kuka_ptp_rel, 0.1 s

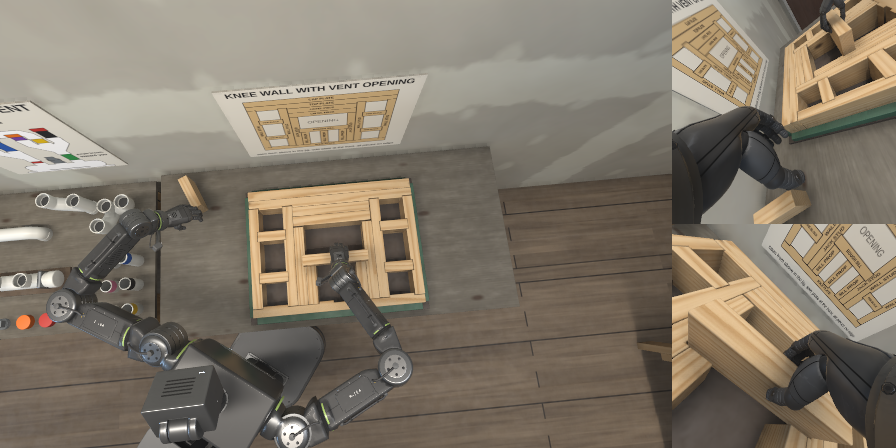R joints 89 36 -107 101 62 -43 42, 542 -54 144, -2 0 -100, 79 61 -2, 32, tips 13 17 104, 18 61 105, 4 61 105, -10 61 102, -23 60 92. L joints 111 107 -106 119 98 -61 -19, 384 422 249, 0 -1 -100, -88 48 0, 48, tips 13 -9 104, 18 -70 105, 3 -69 105, -10 -70 102, -23 -72 92. Torso joints 736. Base. Camera 420 -136 1460, 17 11 -98, 51 -86 0

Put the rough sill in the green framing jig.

R: PTP_REL {A1 -0.83, A2 -0.27, A3 -0.14, A4 -0.73, A5 -0.66, A6 0.57, A7 0.00}
R: GRIP(17.0)
L: GRIP(48.3)
